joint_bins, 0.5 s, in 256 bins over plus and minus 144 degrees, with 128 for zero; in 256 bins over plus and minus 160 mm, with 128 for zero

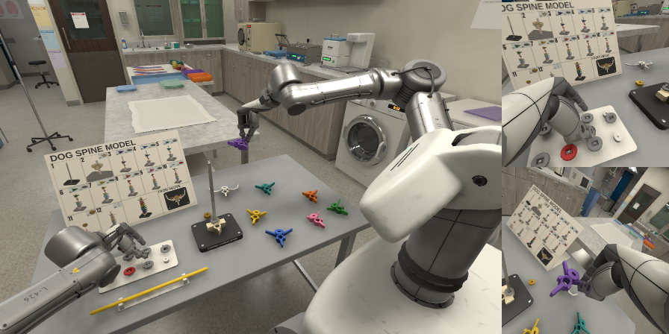R joints 115 67 -93 114 86 -55 64, 658 -120 1048, 3 12 -99, 96 27 6, 0, tips 18 44 134, 18 59 136, 7 49 68, -11 46 60. L joints 65 87 -79 123 66 -26 71, 611 276 810, -4 -49 -87, -100 9 0, 21, tips 14 -25 134, 17 -76 136, 7 -47 81, -11 -43 71. Torso joints 530. Base. Camera 7 287 1394, 72 -47 -51, -55 -84 0

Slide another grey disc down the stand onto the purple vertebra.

134 121 130 131 126 122 143 0 128 128 128 128 128 128 128 128 128 128 128 128 128 128 128 128 128 128 128 51 128 128 128 128 128 128 128 128 128 128 128 128 128 128 128 128
